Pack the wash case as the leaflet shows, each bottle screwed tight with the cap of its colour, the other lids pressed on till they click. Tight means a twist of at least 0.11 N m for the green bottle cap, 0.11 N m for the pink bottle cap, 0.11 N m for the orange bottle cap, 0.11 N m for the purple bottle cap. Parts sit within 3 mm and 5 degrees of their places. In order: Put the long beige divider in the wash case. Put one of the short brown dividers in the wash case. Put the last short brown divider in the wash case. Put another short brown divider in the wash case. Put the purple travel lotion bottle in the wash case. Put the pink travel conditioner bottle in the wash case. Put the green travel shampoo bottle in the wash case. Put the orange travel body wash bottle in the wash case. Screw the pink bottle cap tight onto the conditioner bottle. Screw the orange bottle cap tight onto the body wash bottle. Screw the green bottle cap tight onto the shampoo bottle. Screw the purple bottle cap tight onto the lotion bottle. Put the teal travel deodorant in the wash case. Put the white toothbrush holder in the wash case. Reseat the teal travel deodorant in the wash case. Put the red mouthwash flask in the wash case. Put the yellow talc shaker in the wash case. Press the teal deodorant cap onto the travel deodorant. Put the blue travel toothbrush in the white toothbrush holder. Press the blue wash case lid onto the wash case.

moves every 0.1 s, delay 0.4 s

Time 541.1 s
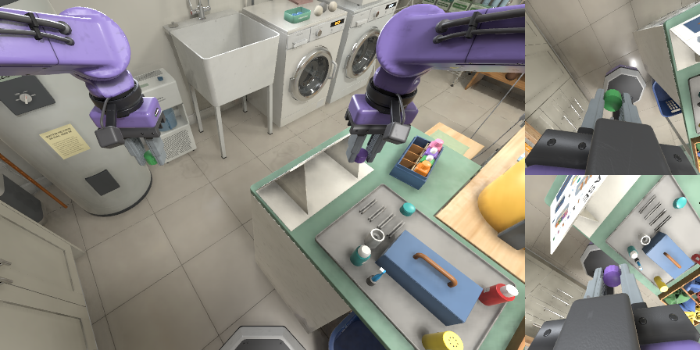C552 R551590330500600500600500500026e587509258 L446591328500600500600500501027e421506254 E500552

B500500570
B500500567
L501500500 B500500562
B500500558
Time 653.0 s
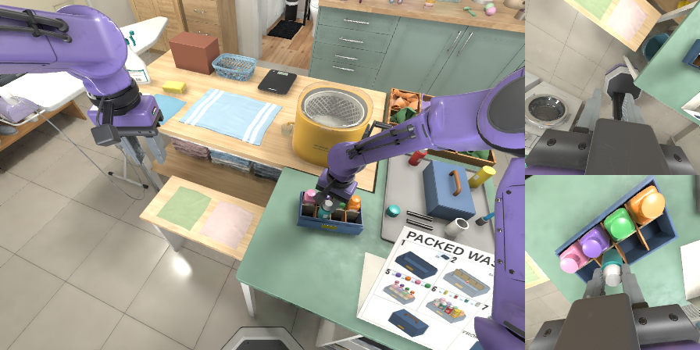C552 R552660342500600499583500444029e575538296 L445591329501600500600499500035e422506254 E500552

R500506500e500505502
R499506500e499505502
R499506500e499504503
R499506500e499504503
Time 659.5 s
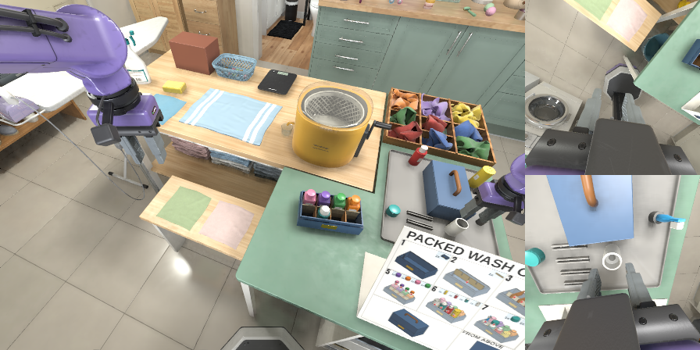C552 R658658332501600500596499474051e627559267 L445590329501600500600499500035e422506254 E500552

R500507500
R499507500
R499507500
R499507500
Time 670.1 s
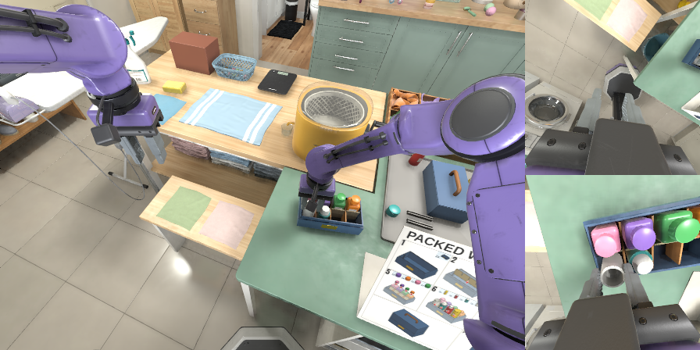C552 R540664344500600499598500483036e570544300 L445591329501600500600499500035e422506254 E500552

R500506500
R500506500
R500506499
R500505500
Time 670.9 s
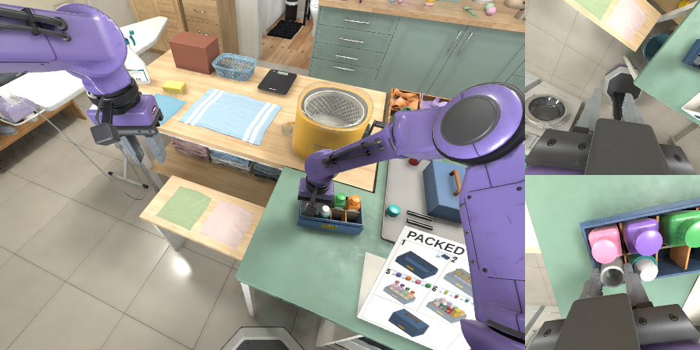C552 R540669344500600499599500483036e570547302 L445590329501600500600499500035e422506254 E500552

R500500500500499500505
hold
hold
hold
hold
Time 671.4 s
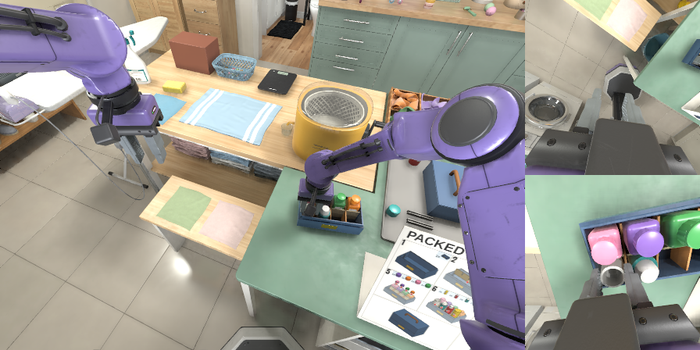C552 R540669344500600500599500483047e570548302 L445590329501600500600499500035e422506254 E500552

R500497500
R500493500
R500487500
R500483500
R501480500
R502479500
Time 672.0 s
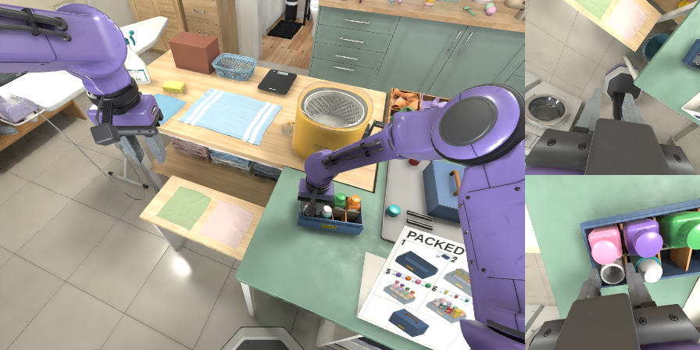C552 R540669344500600499599500484041e570548302 L445590329501600500600499500035e422506254 E500552

R505481498
R510484498
R516488497
R520492497
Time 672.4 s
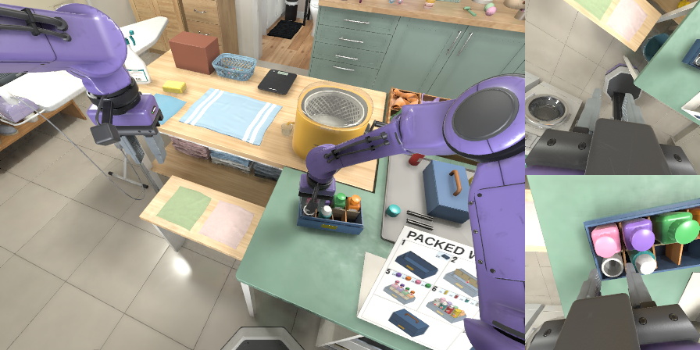C552 R540663344500600500599500484041e571544300 L445590329501600500600499500035e422506254 E500552

R521495497
R520496496
R517497496e514497496
R513497497e511498497
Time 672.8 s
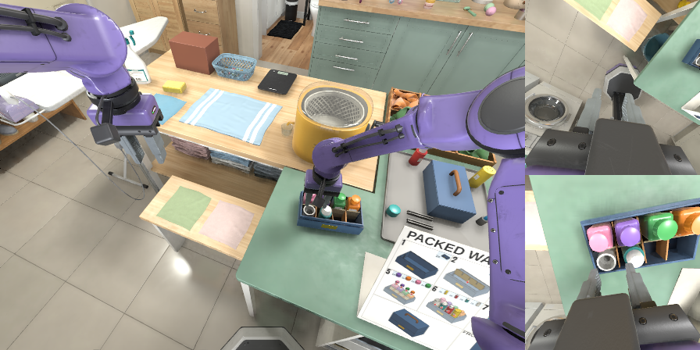C552 R544658343500600500599500484041e574540298 L445590329501600500600499500035e422506254 E500552

Re507499498
hold
R501500500
hold
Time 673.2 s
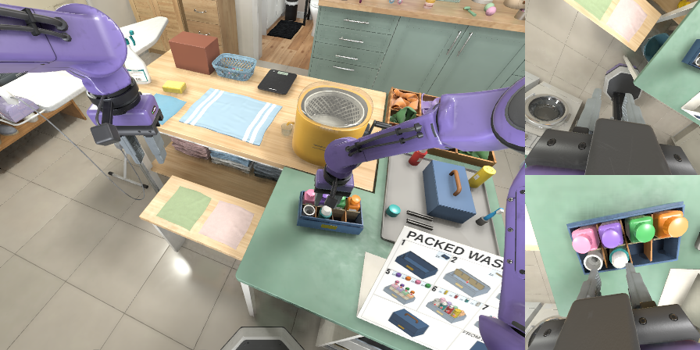C552 R550656342500600500599500484041e578538296 L445590329501600500600499500035e422506254 E500552

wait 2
R501502500
R501504500
R502506499
R502506499
R502506499
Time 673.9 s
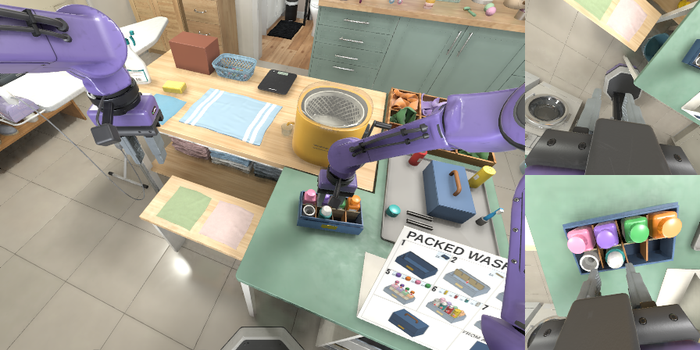C552 R552656342500600499599500484041e580538295 L445590329501600500600499500035e422506254 E500552

R502506500
R502506500
R501507500
R501507500
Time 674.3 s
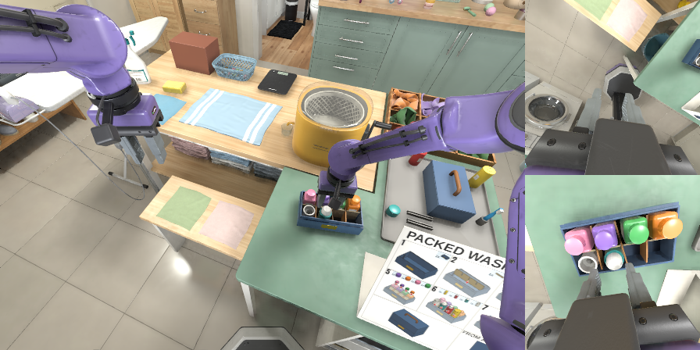C552 R552658341500600499599500484041e580539296 L445591329501600500600499500035e422506254 E500552

R500507501
R500507501
R500507500
R501508500
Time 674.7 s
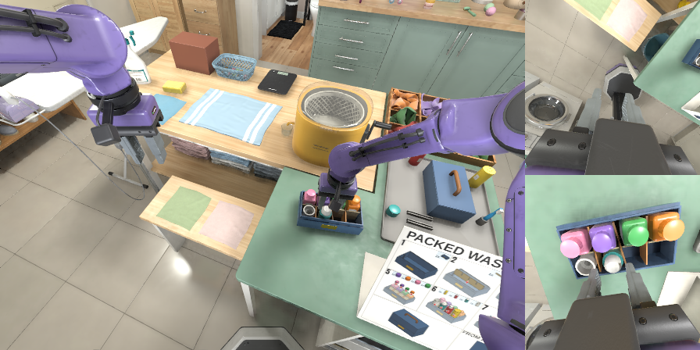C552 R553660342500600499599500484041e580540297 L445590329501600500600499500035e422506254 E500552

R501507500500501500500
R500507501
R500507500
R500507500
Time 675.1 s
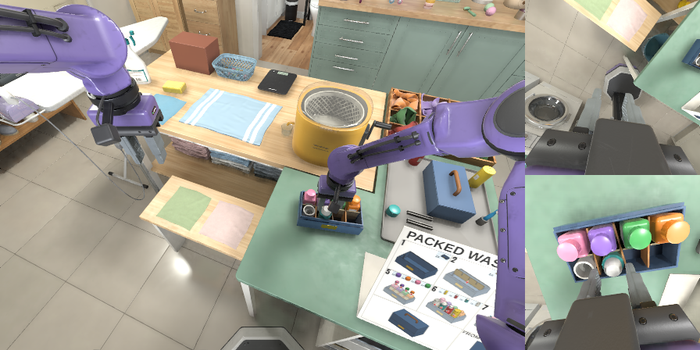C552 R553663342500600499599500484041e579542298 L445590329501600500600499500035e422506254 E500552

R500507500
R500506500
R500505500
R500504500
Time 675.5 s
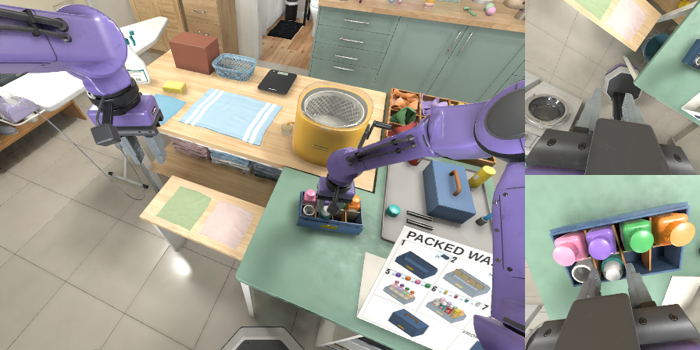C552 R553665342500600499599500483041e579543299 L445590329501600500600499500035e422506254 E500552

hold
hold
hold
R500500500500500500460
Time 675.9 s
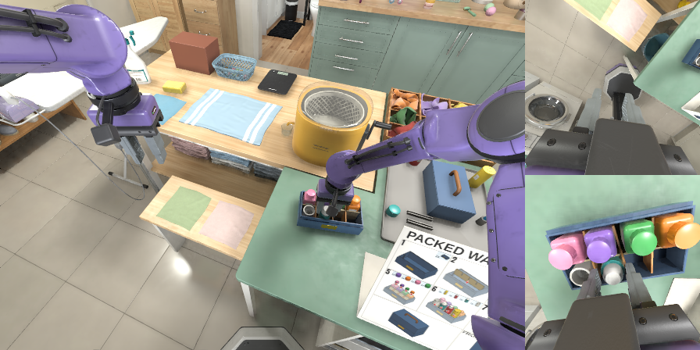C552 R553667342500600499599500483041e578545299 L445591329501600500600499500035e422506254 E500552

hold
hold
hold
hold
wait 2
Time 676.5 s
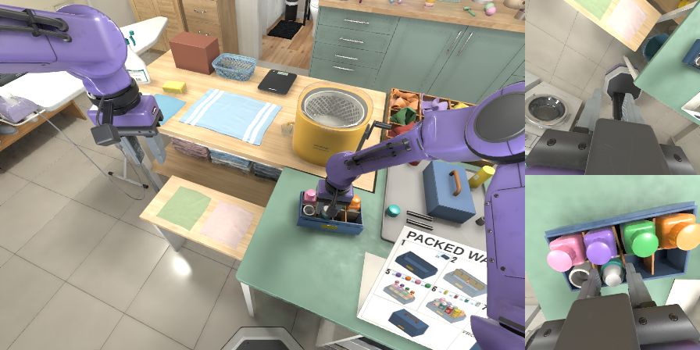C552 R553668342500600499599500483041e578545300 L445590329501600500600499500035e422506254 E500552

hold
R500498500
R499496500
R499494500
R499492499
R498491499
R498489499
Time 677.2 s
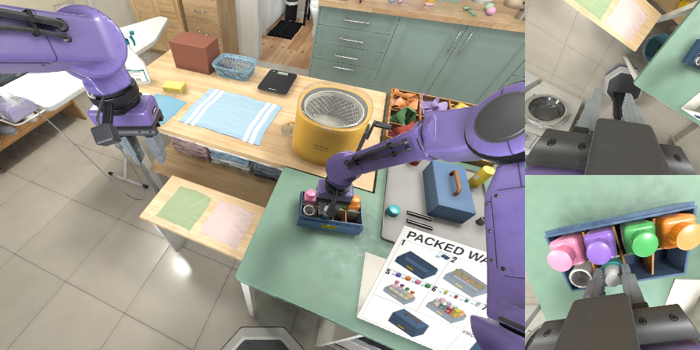C552 R553668342500600499599500483029e578545300 L445591329501600500600499500035e422506254 E500552

R498489499
R498490499
R499492500
R499494500
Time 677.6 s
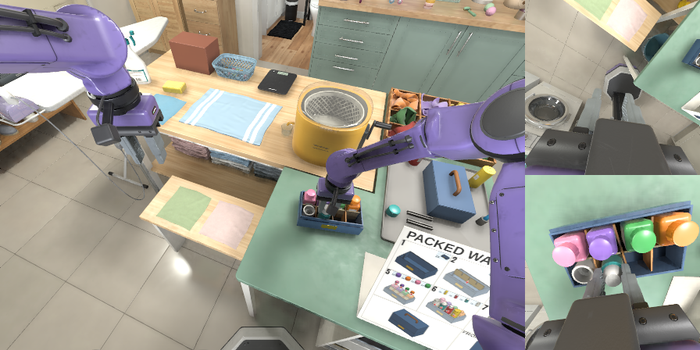C552 R553665342500600499598500483029e578544299 L445591329501600500600499500035e422506254 E500552

hold
hold
hold
hold
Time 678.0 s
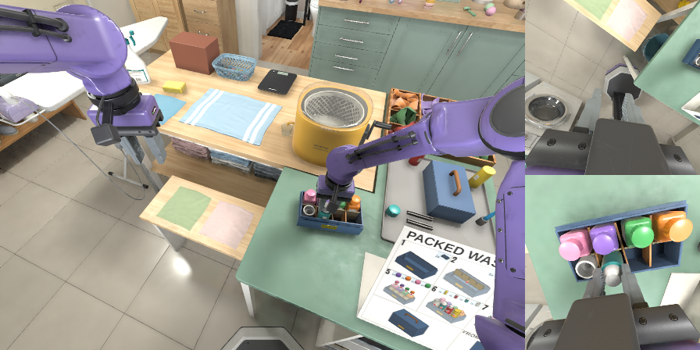C552 R552662342500600499599500483029e578541298 L445591329501600500600499500035e422506254 E500552

R500500500
R500501500
R500503500e501503501
R500504500e501504502
R500505500e500504502
R500506500e499504503
R500507500e498505503
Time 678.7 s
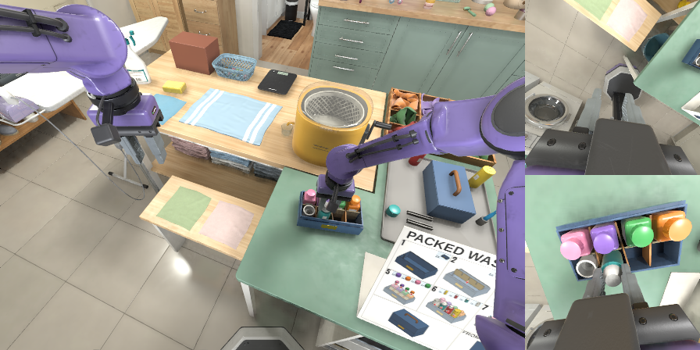C552 R552662342500600499599500483029e578541297 L445590329501600500600499500035e422506254 E500552

R500507500501499499500e498505503
R500507500e498505502
R500507499e499505502
R500507499500500500500e499505502
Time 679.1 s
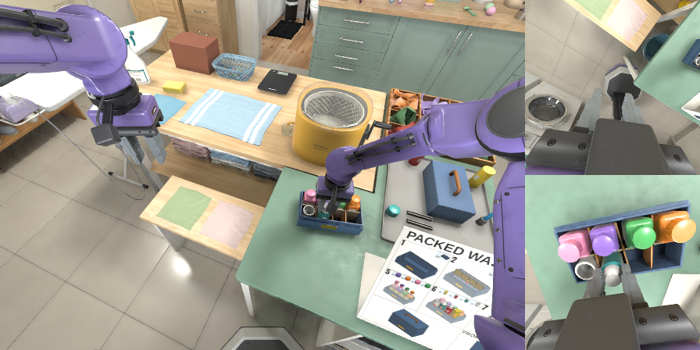C552 R552664342500600499599500483029e578542298 L445591329501600500600499500035e422506254 E500552

R500506500e499505503
R500506500e498504503
R499505500
R499505500
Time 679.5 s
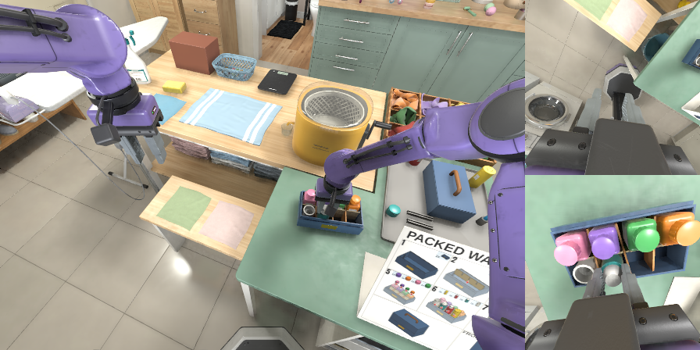C552 R552666342501600500599499484029e578544299 L445590329501600500600499500035e422506254 E500552

R500500500
hold
hold
hold
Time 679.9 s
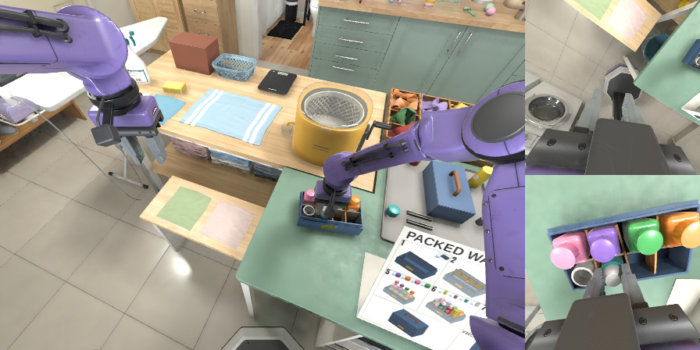C552 R552668342501600500599499484029e577546300 L445591329501600500600499500035e422506254 E500552

hold
hold
R500500500500500500515
R500500500500500500506
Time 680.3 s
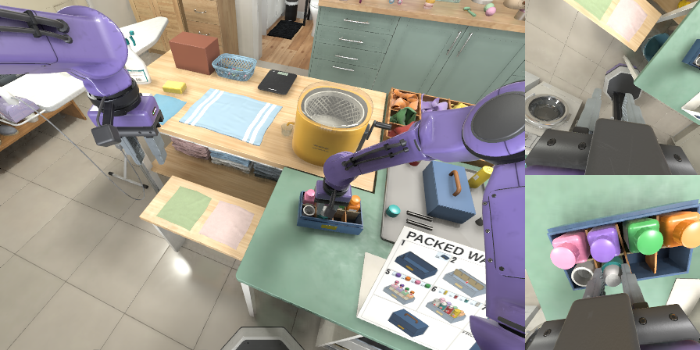C552 R552668342501600500599499484029e577545300 L445591329501600500600499500035e422506254 E500552

hold
hold
hold
hold
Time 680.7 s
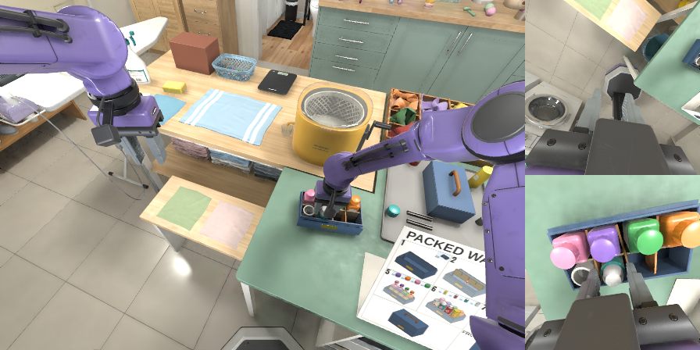C552 R552668342501600500599499484041e577545300 L445591329501600500600499500035e422506254 E500552

R500497500
R500494500
R500490500
R500486500
R500483500
R501482499
R506486498
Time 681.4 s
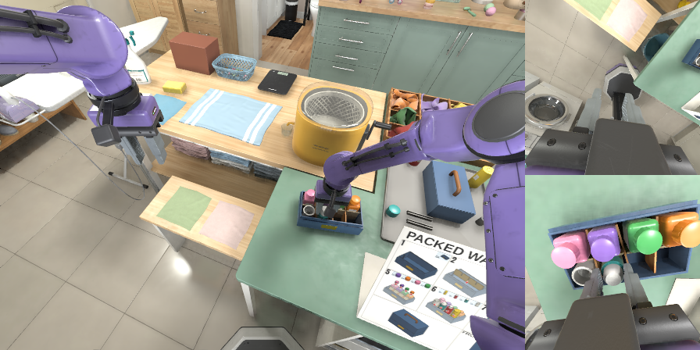C552 R552667342501600500599499484035e577545299 L445591329501600500600499500035e422506254 E500552

R511490497
R516495496
R518498496
R518501496
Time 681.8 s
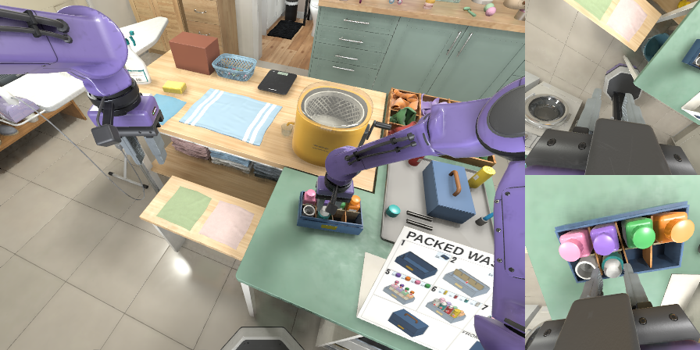C552 R552662342501600500599499484035e578541298 L445591329501600500600499500035e422506254 E500552

R517503496
R515506496
R513509496
R509510497
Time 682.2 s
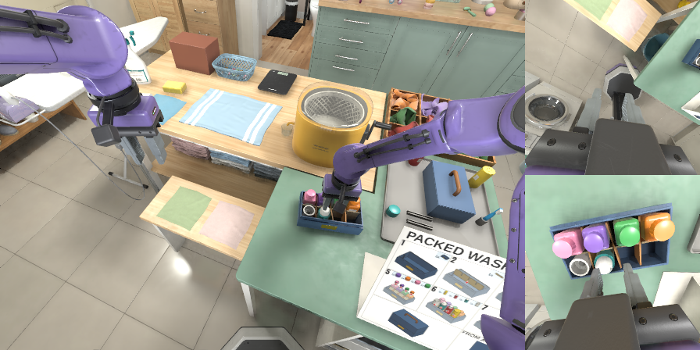C552 R557660341501600500599499484035e582539295 L445591329501600500600499500035e422506254 E500552

R506508498500501500500
R504505499
hold
hold
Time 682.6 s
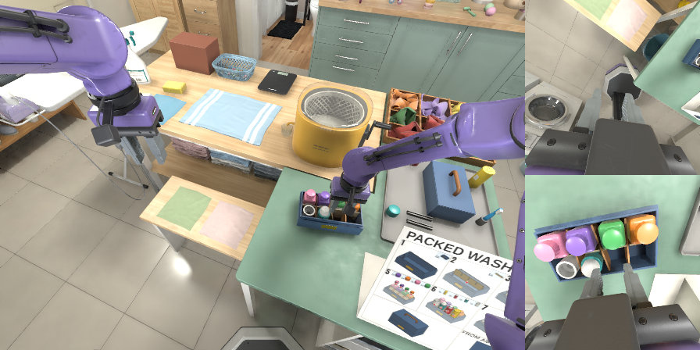C552 R562661339501600500599499484035e585539295 L445591329501600500600499500035e422506254 E500552

hold
R500500499500500500465
hold
R500501500
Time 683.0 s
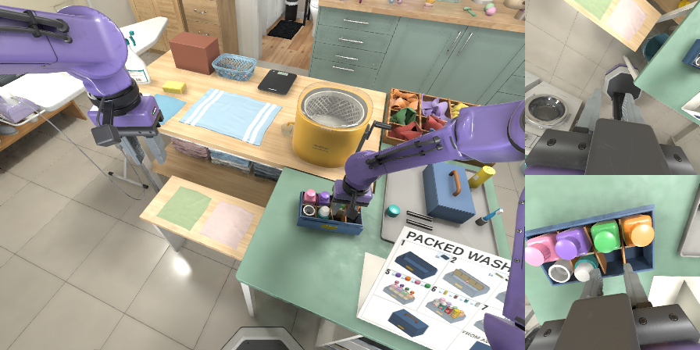C552 R564664339501600500598499483035e585540295 L445591329501600500600499500035e422506254 E500552

R500503500e503504501
R500504500
R500505500
R500505500
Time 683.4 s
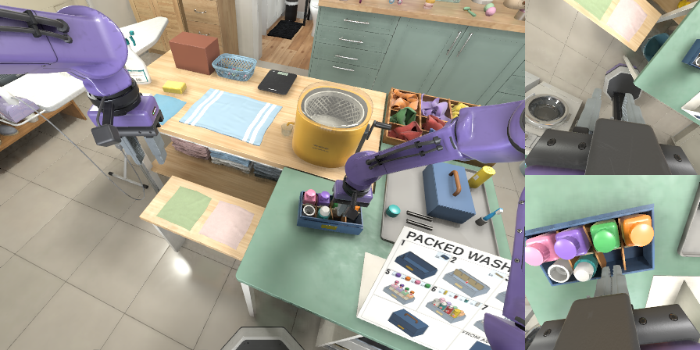C552 R564664339501600500598499483000e585540295 L445591329501600500600499500035e422506254 E500552

R499505500
R499505500
R499505500
R500506500
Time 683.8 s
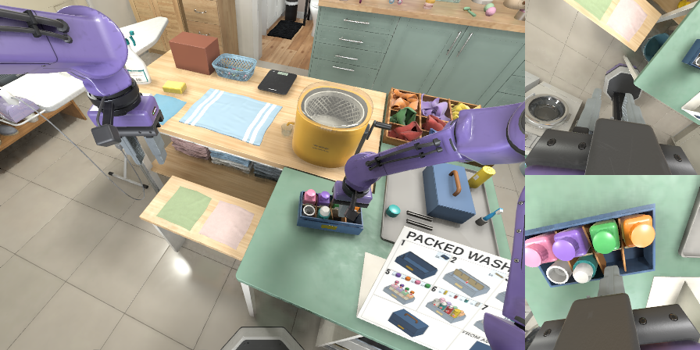C552 R564665339501600500598499483000e586542296 L445591329501600500600499500035e422506254 E500552

R500506500
R500506500
R500505500
R500505500
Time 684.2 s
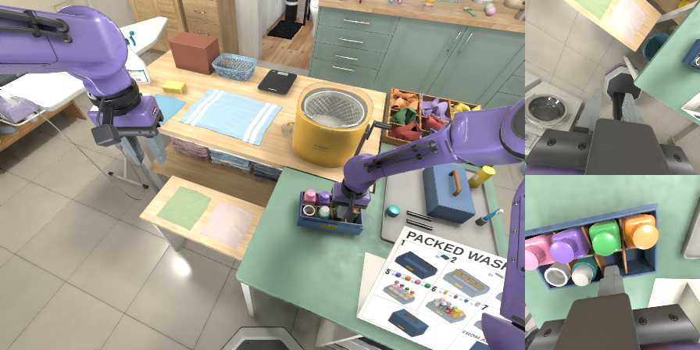C552 R563667339501600500598499483000e585543296 L445591329501600500600499500035e422506254 E500552

R500505500
R500505499
R500505500
R500505500
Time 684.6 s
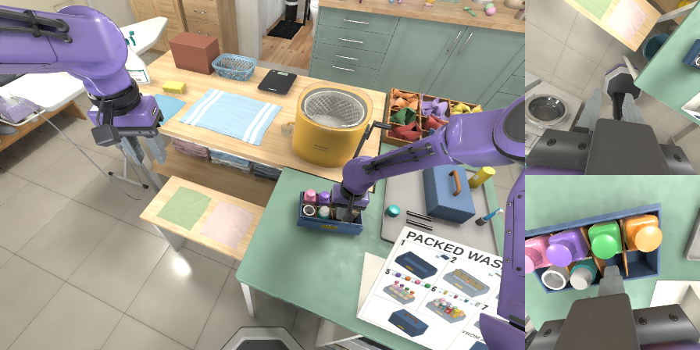C552 R563669339501600500598499483000e585544297 L445591329501600500600499500035e422506254 E500552

R500505500
R500506500
R500506500
R499505500
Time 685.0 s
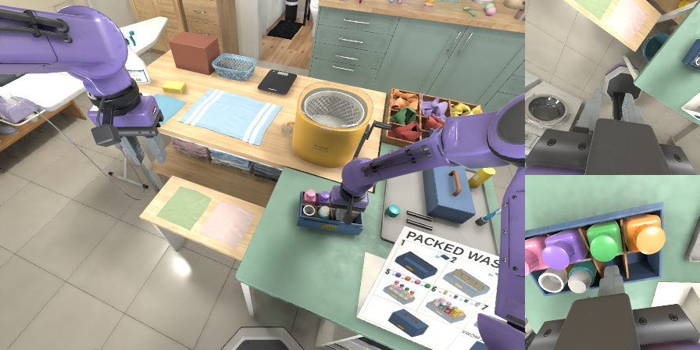C552 R563671339501600500598499483000e584545298 L445591329501600500600499500035e422506254 E500552

R498503500
R497502500
R496501500
R495501501
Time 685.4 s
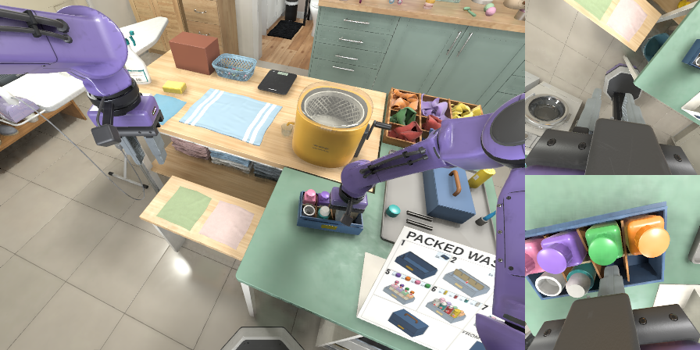C552 R563673339501600500598499483000e584547299 L445591329501600500600499500035e422506254 E500552

R495500501
R495500501
R495500500
R496500500
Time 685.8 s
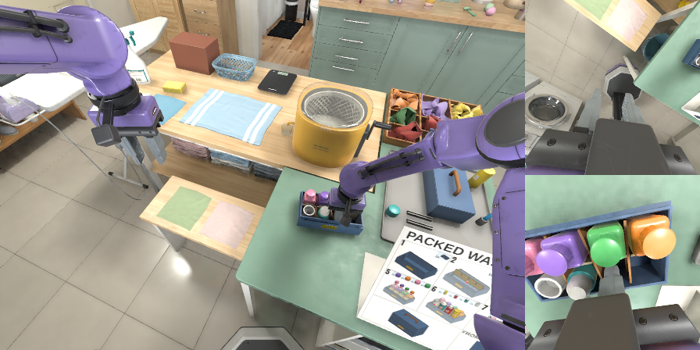C552 R562674339501600500598499483000e583548299 L445591329501600500600499500035e422506254 E500552

hold
R499500500
hold
hold
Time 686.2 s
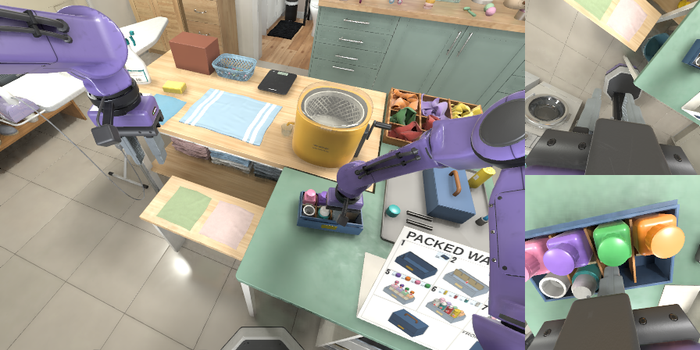C552 R561674339501600500598499483000e582548300 L445591329501600500600499500035e422506254 E500552

R503494500
R505486500500499500500
R506475500
R506466500
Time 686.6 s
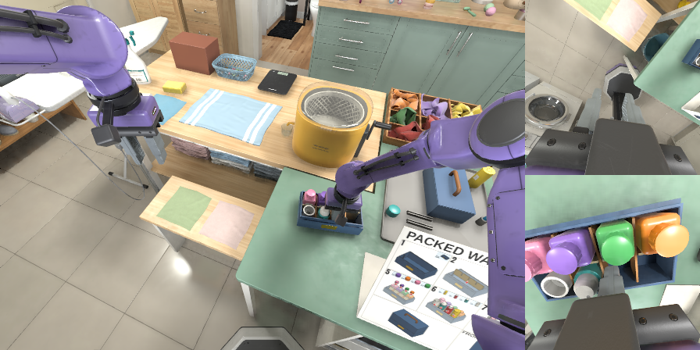C552 R560674339501600500598499483000e581548300 L445591329501600500600499500035e422506254 E500552

R505457500e516474481
R503452500
R500449498500499500500
R496448496500498500500
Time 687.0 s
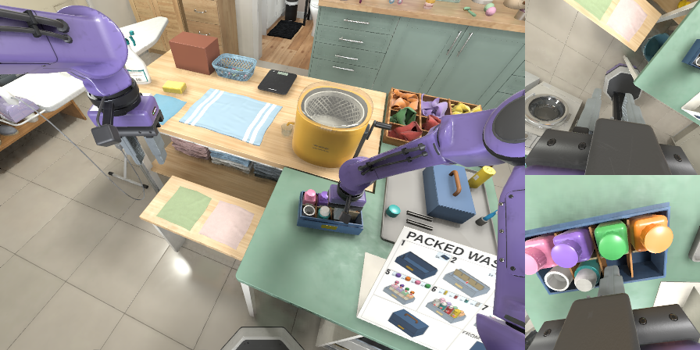C552 R562668339501600500599499484000e583545298 L445591329501600500600499500035e422506254 E500552

R494449494499497500500
R492449492499497500500
R492450492499496500500e508477474
R492450491499496500500
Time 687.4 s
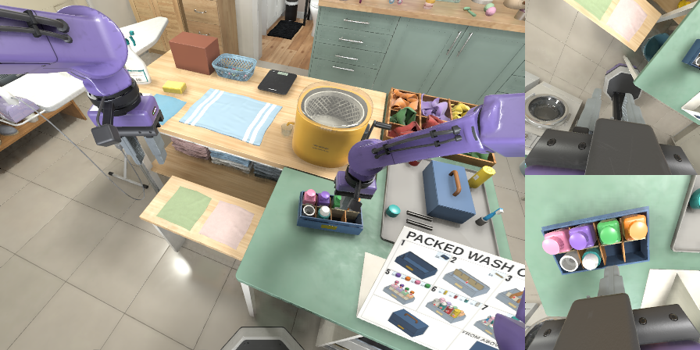C552 R562652339500600501599500484000e588535291 L445591329501600500600499500035e422506254 E500552

R492450491499496500500
R492450491499496500500
R491450491500496500500
R490450491500496500500e504485474
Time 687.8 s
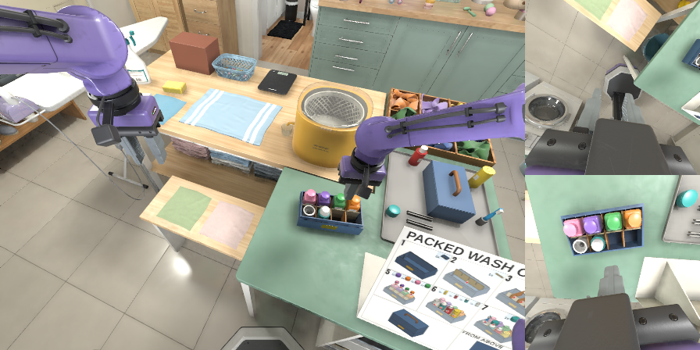C552 R560634336500600500599500488000e590525282 L445591329501600500600499500035e422506254 E500552

R491450491499496500500e504487475
R492451492499497500500e503489477
R492453492499497500500e501489479
R492457492499497500500
